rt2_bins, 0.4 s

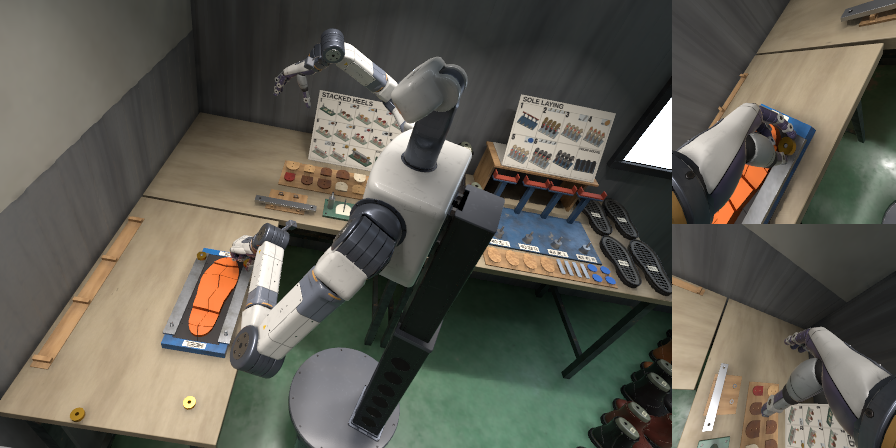R 538 -317 432, 0 0 -100, 100 0 0, 96, tips 15 -12 123, 21 106 124, 4 106 125, -13 107 122, -28 104 102. L 437 60 54, 0 0 -100, -98 21 0, 5, tips -1 -32 125, 30 -60 125, 7 -45 70, -10 -41 62, -22 -41 55. Camera -39 786 1066, 22 -70 -68, -89 -43 16

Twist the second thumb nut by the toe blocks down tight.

0 128 128 128 128 128 128 0 128 128 128 128 128 128 128 128 128 128 128 128 128 128 128 128 128 128 128 128 128 204 138 135 128 117 121 128 128 128 128 128 128 128 128 128 128
